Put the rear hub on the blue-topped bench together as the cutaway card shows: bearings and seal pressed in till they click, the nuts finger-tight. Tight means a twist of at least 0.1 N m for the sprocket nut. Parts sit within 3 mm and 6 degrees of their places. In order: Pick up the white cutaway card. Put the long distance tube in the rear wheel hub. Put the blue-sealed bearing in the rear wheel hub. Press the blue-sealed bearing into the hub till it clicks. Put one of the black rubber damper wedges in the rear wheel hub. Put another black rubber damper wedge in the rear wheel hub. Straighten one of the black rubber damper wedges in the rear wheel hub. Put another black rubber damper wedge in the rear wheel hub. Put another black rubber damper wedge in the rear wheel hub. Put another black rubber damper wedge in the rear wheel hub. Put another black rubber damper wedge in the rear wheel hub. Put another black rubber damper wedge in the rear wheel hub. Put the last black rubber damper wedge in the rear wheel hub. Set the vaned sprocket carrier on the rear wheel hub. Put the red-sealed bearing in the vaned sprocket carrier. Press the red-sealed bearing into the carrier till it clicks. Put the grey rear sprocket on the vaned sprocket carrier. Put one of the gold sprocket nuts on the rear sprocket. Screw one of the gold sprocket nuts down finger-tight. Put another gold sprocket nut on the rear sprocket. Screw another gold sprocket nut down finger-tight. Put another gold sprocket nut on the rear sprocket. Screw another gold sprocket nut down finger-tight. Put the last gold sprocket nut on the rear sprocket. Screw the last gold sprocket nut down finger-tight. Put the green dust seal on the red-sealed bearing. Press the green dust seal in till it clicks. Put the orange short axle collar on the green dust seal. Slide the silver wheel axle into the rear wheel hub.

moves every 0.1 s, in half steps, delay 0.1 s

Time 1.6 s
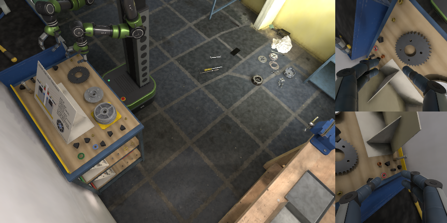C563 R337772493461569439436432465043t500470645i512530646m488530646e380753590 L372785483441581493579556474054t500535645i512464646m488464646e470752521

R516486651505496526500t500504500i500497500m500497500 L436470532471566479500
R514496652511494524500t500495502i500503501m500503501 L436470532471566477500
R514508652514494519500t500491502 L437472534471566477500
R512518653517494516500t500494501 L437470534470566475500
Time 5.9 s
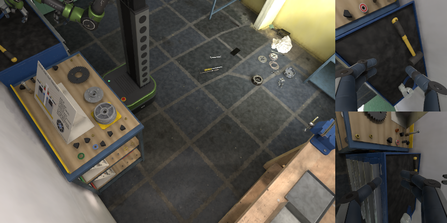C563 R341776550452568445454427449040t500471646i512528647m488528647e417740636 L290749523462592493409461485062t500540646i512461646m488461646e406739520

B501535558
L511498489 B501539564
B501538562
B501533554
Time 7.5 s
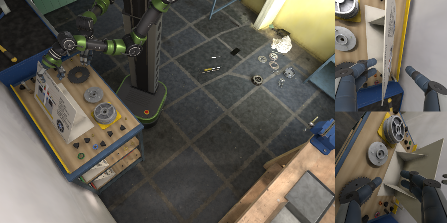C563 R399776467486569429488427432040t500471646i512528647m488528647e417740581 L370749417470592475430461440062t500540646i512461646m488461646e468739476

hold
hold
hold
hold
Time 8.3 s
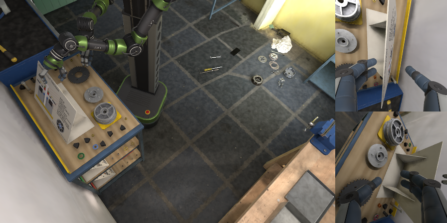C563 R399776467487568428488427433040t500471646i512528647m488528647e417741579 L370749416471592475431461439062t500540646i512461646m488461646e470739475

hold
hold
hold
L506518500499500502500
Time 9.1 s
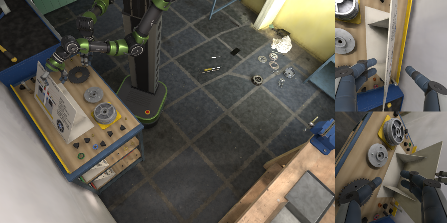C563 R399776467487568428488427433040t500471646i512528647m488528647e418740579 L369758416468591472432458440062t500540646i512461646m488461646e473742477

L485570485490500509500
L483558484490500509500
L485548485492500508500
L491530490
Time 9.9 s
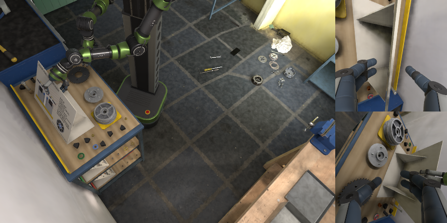C563 R399776467487568428488427433040t500471646i512528647m488528647e418740579 L365771413463587467435450442062t500540646i512461646m488461646e475743478

L502498501t500496500i500504501m500504501
Lt500495500i500505501m500505501
Lt500495500i500505500m500505500
Lt500495500i500505500m500505500
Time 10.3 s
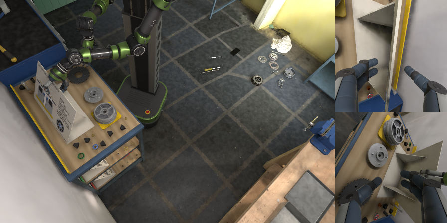C563 R399776467487568428488427433040t500471646i512528647m488528647e418740579 L365771413463587467435450442056t500537646i512464647m488464647e475743478

Lt500495500i500505500m500505500
Lt500495500i500505500m500505500
Lt500495500i500505500m500505500
Lt500495500i500505500m500505500
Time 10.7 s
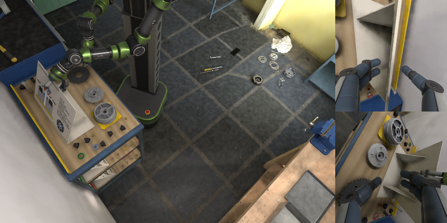C563 R399776467487568428488427433040t500471646i512528647m488528647e418740579 L365771413463587467435450442045t500531646i512470647m488470647e475743478

Lt500494500i500505500m500505500
Lt500494500i500506500m500506500
Lt500494500i500505500m500505500
Lt500494500i500505500m500505500
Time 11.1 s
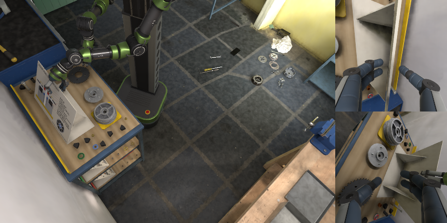C563 R399776467487568428488427433040t500471646i512528647m488528647e418740579 L365771413463587467435450442032t500525646i512476647m488476647e475743478

Lt500494500i500506500m500506500
Lt500494500i500505500m500505500
Lt500494500i500506500m500506500
Lt500494500i500506500m500506500
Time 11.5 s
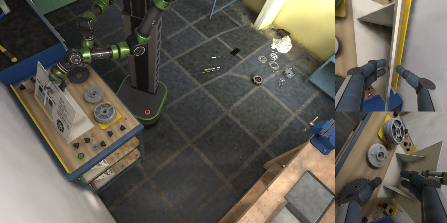C563 R399776467487568428488427433040t500471646i512528647m488528647e418740579 L365771413463587467435450442017t500517646i512482647m488482647e475743478

Lt500494500i500506500m500506500
Lt500494500i500506500m500506500
Lt500494500i500506500m500506500
Lt500494500i500506500m500506500
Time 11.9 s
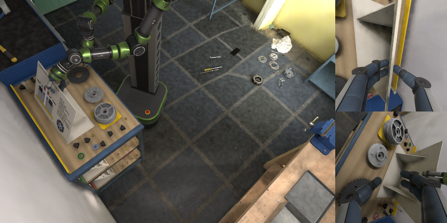C563 R399776467487568428488427433040t500471646i512528647m488528647e418740579 L365771413463587467435450442003t500510646i512489647m488489647e475743478

Li500506500m500503500
Lt500495497i500505498m500505498
Lt500486492i500512494m500512494
Lt500477486i500518490m500519490
Lt500476485i500519489m500520489
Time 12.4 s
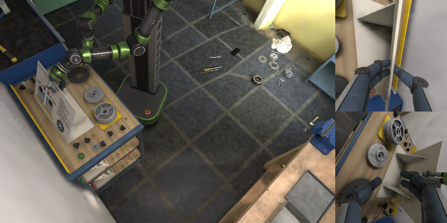C563 R399776467487568428488427433040t500471646i512528647m488528647e418740579 L365772413463587467435450442000t500507645i512491647m488491647e475743478

Li500520490m500520490
Li500520490
hold
L504494501
hold
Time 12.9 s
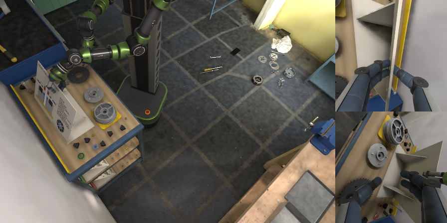C563 R399776467487568428488427433040t500471646i512528647m488528647e418740579 L365772413463587467435450442000t500506644i512492646m488492646e475743478

L502494501
hold
hold
L497492497501500498500
L492488492505500495500
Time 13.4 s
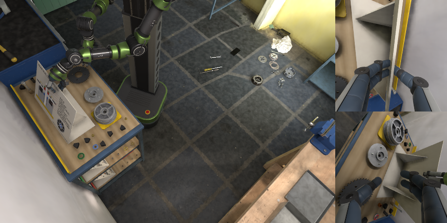C563 R399776467487568428488427433040t500471646i512528647m488528647e418740579 L365771413463587467435450442000t500506644i512492646m488492646e475743478

L483482484508500492500
L477478477511500489500
L469474471513500486500
L464472467514500484500
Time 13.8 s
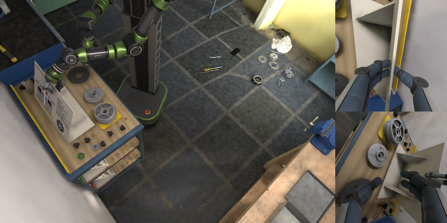C563 R399776467487568428488427433040t500471646i512528647m488528647e418740579 L362769409468591472433458440000t500506644i512492646m488492646e467737473

L461472463515500481500
L461472463517500481500
L466468468514500484500
L472460475511500489500
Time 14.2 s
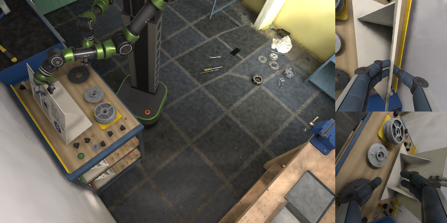C563 R399776467487568428488427433040t500471646i512528647m488528647e418740579 L355766404478595480429470436000t500506644i512492646m488492646e456727466

L481446483
L488428487
L491416490
L493406490
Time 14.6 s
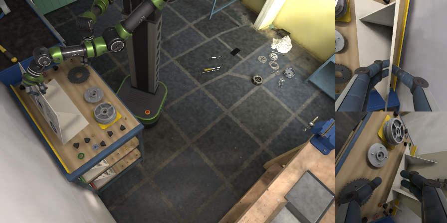C563 R399776467487568428488427433040t500471646i512528647m488528647e417740579 L350756399483597485427477435000t500506644i512492646m488492646e448715460

L501404483500500500500
L515408473
L543426455500492500500
L571446436500484500500
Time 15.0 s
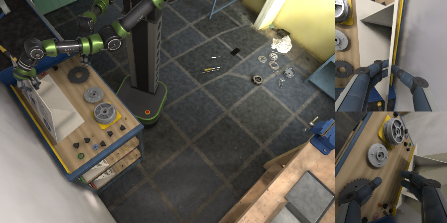C563 R399776467488568428488427433040t500471646i512528647m488528647e417740579 L350742397483597485427477435000t500506644i512492646m488492646e446711458

L591462426500476500500
L599470422500476500500
L602476426500476500500
L600478426500476500500
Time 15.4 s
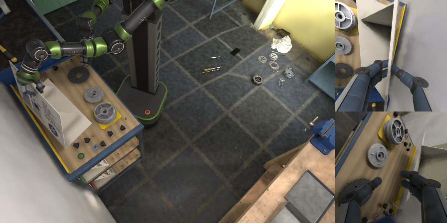C563 R399776467488568428488427433040t500471646i512528647m488528647e417740579 L366734382485597483437477426000t500506644i512492647m488492646e452714451

L603480430500476500500t500478487i500521489m500521489
L603480430500478500500
L607480430499478498500
L608480432499478498500
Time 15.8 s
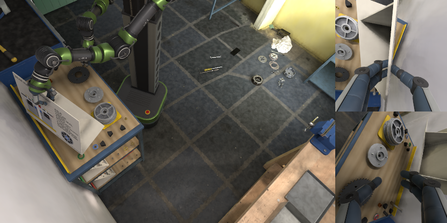C563 R399776467488568428488427433040t500471646i512528647m488528647e418740579 L381731371487597481447477419000t500506644i512492646m488492646e458716447

L611480436499476498500
L612482439500476500500
L613482443500478500500
L613482445500478500500
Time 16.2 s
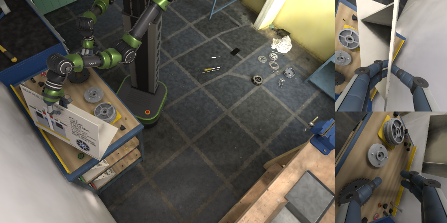C563 R399776467488568428488427433040t500471646i512528647m488528647e418740579 L403728357491597480460477411000t500506644i512492646m488492646e467718441

L614482449500478500500
L615484451500476500500
L618484454500476500500
L619484458499476498500
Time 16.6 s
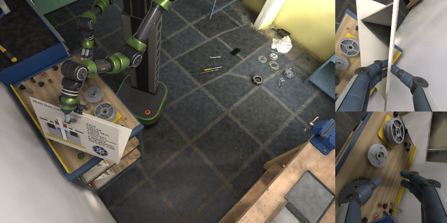C563 R399776467487568428488427433040t500471646i512528647m488528647e418740579 L423725348493597479473478406000t500506644i512492646m488492646e474720437

L620484462499476498500
L621484464500478500500
L622484468500478500500
L623484472500478500500
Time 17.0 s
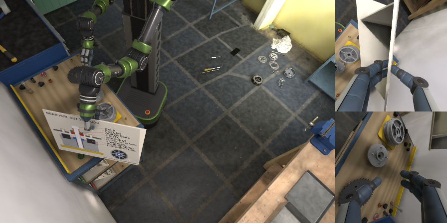C563 R399776467487568428488427433040t500471646i512528647m488528647e418740579 L441723341496597478485478404000t500506644i512492646m488492646e480721434

L624484475499476498500
L625484479499476498500
L624484484500476500500
L625486486500476500500
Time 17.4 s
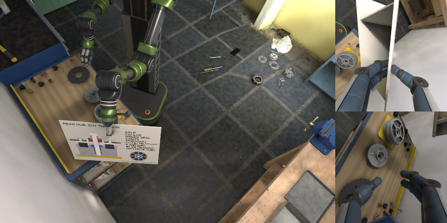C563 R399776467487568428488427433040t500471646i512528647m488528647e418740579 L466721335500597478500478403000t500506644i512492646m488492646e491722430

L624486490500476500500
L625486494499476498500
L624486498499476498500
L625486502499476498500
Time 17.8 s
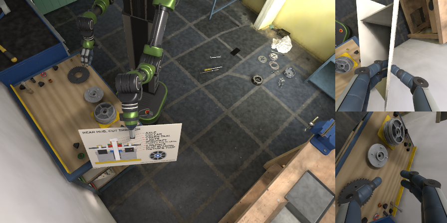C563 R399776467487568428488427433040t500471646i512528647m488528647e418740579 L486719333503598478513478403000t500506644i512492646m488492646e498722428

L626486506500476500500
L626486510500476500500t500479488i500521488
L625488515500476500500
L623488517500476500500
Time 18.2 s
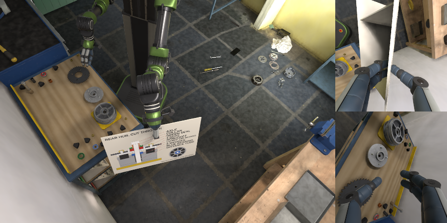C563 R399776467487568428488427433040t500471646i512528647m488528647e418740579 L508717333506598479527478406000t500506644i512492646m488492646e507723427

L622488522499476498500
L624486525499476498500
L623488530499476498500
L622488534500476500500
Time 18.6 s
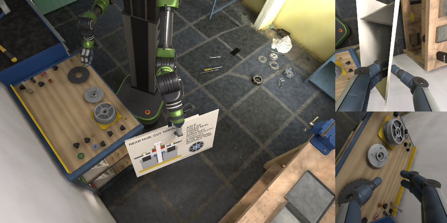C563 R399776467487568428488427433040t500471646i512528647m488528647e418740579 L533716337510597480542478412000t500506644i512492646m488492646e519723428

L619488539500476500500
L618488542500476500500
L616488544499476498500
L615488549499476498500
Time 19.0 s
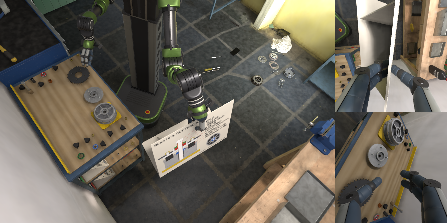C563 R399776467487568428488427433040t500471646i512528647m488528647e418740579 L555714343512598481555478419000t500506644i512492646m488492646e528724429

L613488553499476498500
L612488558500476500500
L610490560500474500500
L609490563500474500500
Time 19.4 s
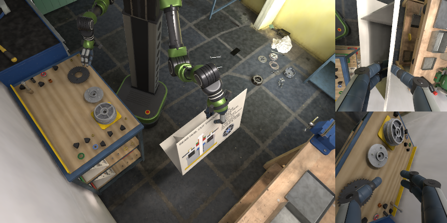C563 R399776467487568428488427433040t500471646i512528647m488528647e418740579 L576713352515598483566478428000t500506644i512492646m488492646e538724432

L606490568499476498500
L603488571499476498500
L602490573500476500500
L602490573500476500500
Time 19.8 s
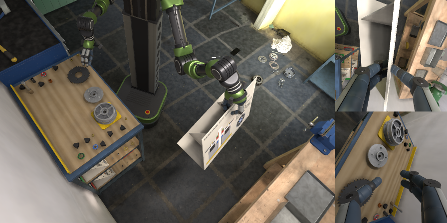C563 R399776467487568428488427433040t500471646i512528647m488528647e418740579 L593712362517597485575477438000t500506644i512492646m488492646e544724435

L600490574500476500500
L594492575501476498500
L586492576501478498500
L574494573502480499500
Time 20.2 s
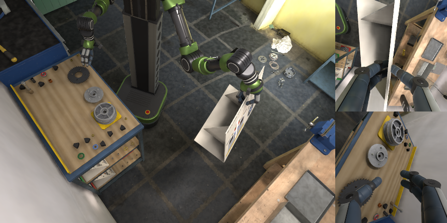C563 R399776467487568428488427433040t500471646i512528647m488528647e418740579 L611711374519597488584478450000t500506644i512492646m488492646e553723439

L560494564500484500500
L548494553500486500500
L535494542499490498500
L526494534499492498500
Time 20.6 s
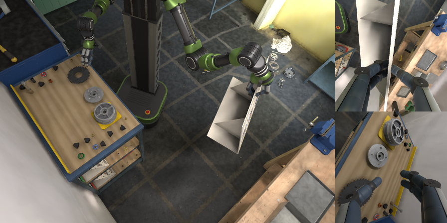C563 R399776467487568428488427433040t500471646i512528647m488528647e418740579 L624711386520598491589478460000t500506644i512492646m488492646e559723444

L517496522
hold
hold
hold
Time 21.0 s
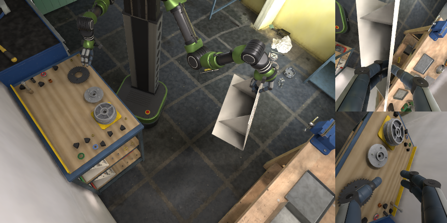C563 R399776467487568428488427433040t500471646i512528647m488528647e418740579 L627711390521597491590477462000t500506644i512492646m488492646e560724445

hold
hold
L495494505
L493496506
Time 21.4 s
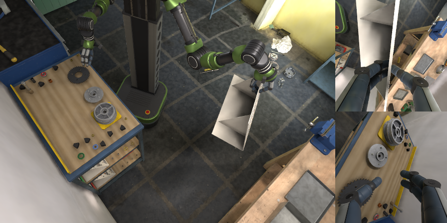C563 R399776467487568428488427433040t500471646i512528647m488528647e418740579 L627711389521597491590477462000t500506644i512492646m488492646e560724445

hold
L495496504
Lt500480489m500522488
hold
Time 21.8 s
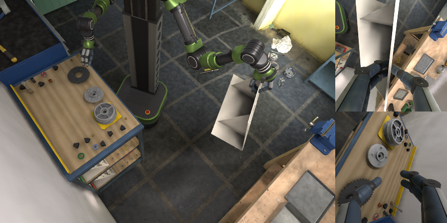C563 R399776467487568428488427433040t500471646i512528647m488528647e418740579 L627711390521597491590477462000t500506644i512492646m488492646e560724445

hold
R485496500502498499500t500504500i500495500m500495500 L497496505
R470496496506498498500t500505500
R439510484512496499500t500505500i500494500m500494500
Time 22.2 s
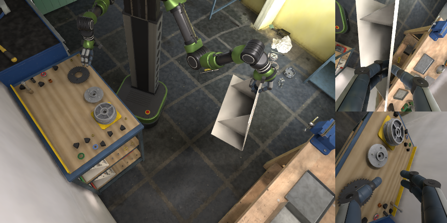C563 R399776467488569428489427432039t500471646i512527647m488527647e418741579 L626711390521597491590477462000t500506644i512492646m488492646e560724445

R412532475518494497500t500505500i500495500m500495500
R384552466521490500500t500506499i500495499m500495499
R369562464521488502500t500503500i500498500m500498500
R364566461523488506500t500501500
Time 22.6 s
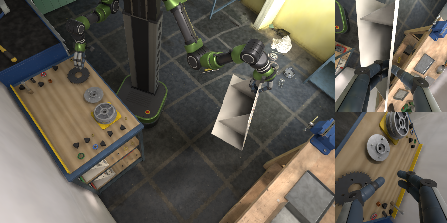C563 R383782462492576435492435425024t500479645i512520646m488520646e424749556 L627711390521597491590477462000t500506644i512492646m488492646e560724445

R363566464525486508500
R363564464529486508500
R364562466533486507500
R360560469537486504500
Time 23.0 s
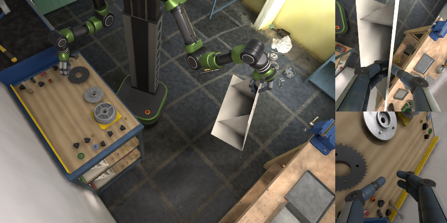C563 R359794455494585447501447415024t500479645i512520647m488520647e412753534 L626711390521597491590477462000t500506644i512492646m488492646e560724445

R358556474540488501500
R353548485545490498500
R350538499546492495500
R349524518545492496500
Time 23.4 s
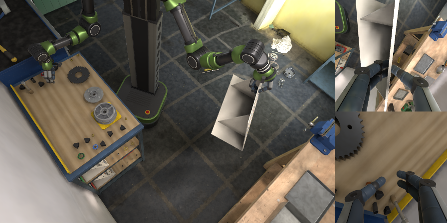C563 R333804451499595469507470405024t500479645i512520647m488520647e391749512 L626711390521597491590477462000t500506644i512492646m488492646e560724445

R352514533541492499500
R362504543534490501500
R379502542528490505500
R412506533518492505500
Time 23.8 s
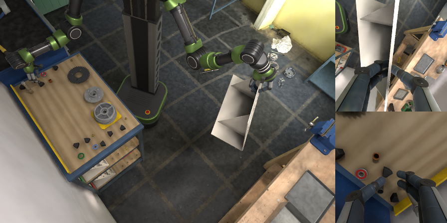C563 R308807457502600492512492401024t500479645i512520647m488520647e372739500 L626711390521597491590477462000t500506644i512492646m488492646e560724446

R444514522512494505500
R474512511
R491506505
R498502501501500502500
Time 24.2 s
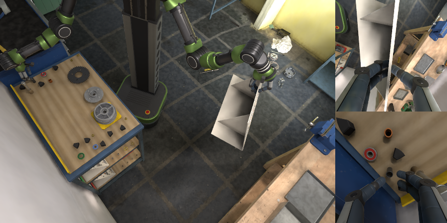C563 R298809461501600499515499401024t500479645i512520647m488520647e367735497 L626711390521597491590477462000t500506644i512492646m488492646e560724446

hold
R501500502
hold
hold
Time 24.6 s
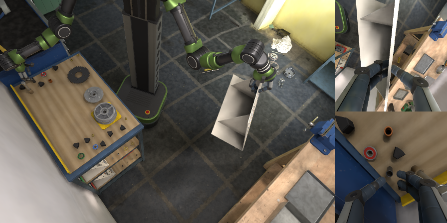C563 R298809461500600500515500401024t500479645i512520647m488520647e367735497 L626711390521597491590477462000t500506644i512492646m488492646e560724446

hold
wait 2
R497500503
hold
hold
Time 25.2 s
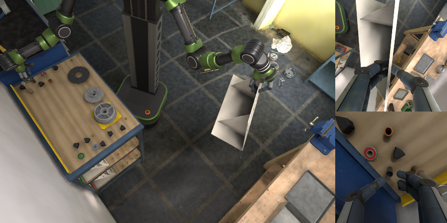C563 R298809461500600500515500401024t500479645i512520647m488520647e366735497 L626711390521597491590477462000t500506644i512492646m488492646e560724446

hold
hold
hold
hold
hold
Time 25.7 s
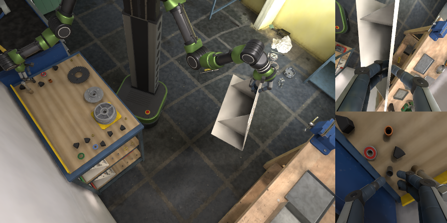C563 R298809461500600500515500401024t500479645i512520647m488520647e366735497 L626711390521597491590477462000t500506644i512492646m488492646e560724446

hold
R496512507
R495524512500502500500
R496534514
R496536509
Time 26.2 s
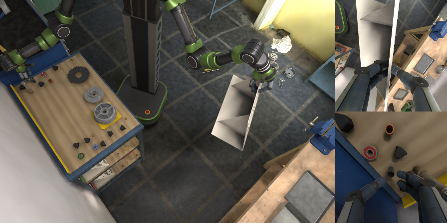C563 R297812462500600500515500401024t500479645i512520647m488520647e365734497 L626711390521597491590477462000t500506644i512492646m488492646e560724446

R498534507
R499528504
R501518504500500500500
hold
